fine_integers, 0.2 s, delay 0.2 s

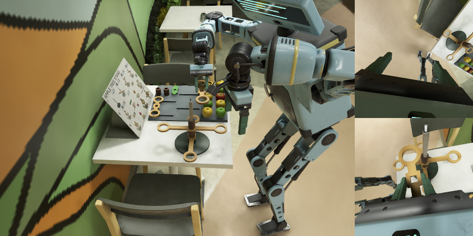R 409 -141 979, 15 64 -75, 98 -22 0, 37. L 435 349 1176, 0 0 -100, 0 -100 0, 110. Base. Camera 726 1023 1749, -12 -78 -61, -98 20 -5
40876,-14136,97854,-20223,-16141,-7627,3716,43502,34942,117632,31413,18,-16,11000,0,0,0

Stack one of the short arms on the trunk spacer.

41836,-6783,102899,-20816,-15375,-7927,0,43512,34957,117641,31406,17,-7,11000,-3,-8,-2
